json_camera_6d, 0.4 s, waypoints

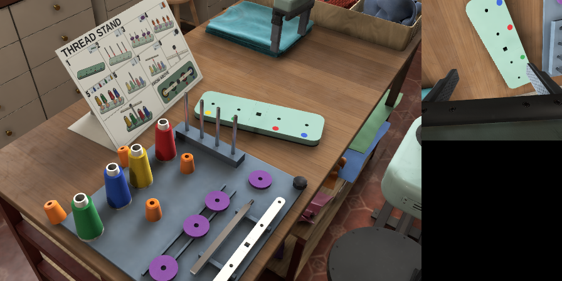R 197 -258 1015, -1 73 68, -68 50 -54, 108. Base. Camera 762, 1 -73 -68
{"arm": {"position": [0.197, -0.258, 1.015], "rotation": [0.735, 0.471, -0.488, -0.678, 0.498, -0.541], "gripper": 0.108}, "base": [0.000, 0.000, 0.000]}

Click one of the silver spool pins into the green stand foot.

{"arm": {"position": [0.071, -0.189, 0.982], "rotation": [0.672, 0.508, -0.538, -0.740, 0.452, -0.498], "gripper": 0.034}, "base": [0.000, 0.000, 0.000]}
